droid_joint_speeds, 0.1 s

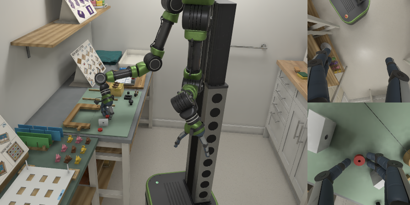R joints -7 12 70 35 -97 68, 496 -111 27, 1 -3 -100, 48 -88 3, 37, tips 0 -28 145, 12 27 146, -12 27 146. L joints 65 -18 125 -38 -98 -113, 137 487 168, 0 -6 -100, -78 62 -4, 126, tips 0 75 145, 12 -74 147, -12 -74 147. Torso joints 816. Base. Camera 522 1501 949, -17 -87 -46, -98 18 3

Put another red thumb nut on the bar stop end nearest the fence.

[0.00, 0.01, -0.02, 0.00, 0.00, 0.00, 0.70, 0.000, 0.000, 0.000, 0.000, 0.000, 0.000, 0.000, 0.000, 0.000, -0.01, 0.00, 0.00, 0.00, -0.01, 0.01, 0.00, 0.000, 0.000, 0.000, 0.000, 0.000, 0.000, 0.000, 0.000, 0.000, 0.000, 0.000, 0.000, 0.00]
